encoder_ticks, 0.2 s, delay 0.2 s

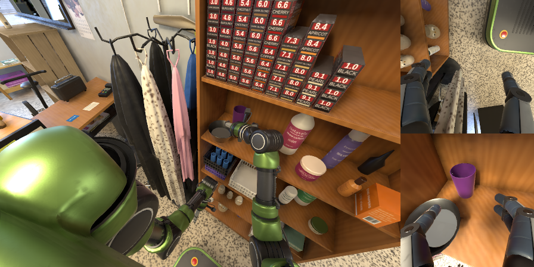R joints -35 30 108 27 -75 91, 629 190 1143, 81 30 -50, 34 -94 0, 100, tips 0 -59 145, 12 58 147, -12 58 147. L joints 0 -1 75 0 -114 0, 364 222 604, 0 0 -100, -100 0 0, 126, tips 0 75 145, 12 -74 147, -12 -74 147. Torso joints 590. Camera 100 48 1598, 58 41 -71, 58 -82 0
1645,2392,3277,2359,1189,3083,100,0,-59,145,12,58,147,-12,58,147,2049,2041,2901,2048,747,2047,126,0,75,145,12,-74,147,-12,-74,147,590

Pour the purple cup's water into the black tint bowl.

1651,2313,3434,2388,1126,3083,100,0,-60,145,12,58,147,-12,59,147,2048,2041,2900,2048,747,2048,126,0,75,145,12,-74,147,-12,-74,147,590
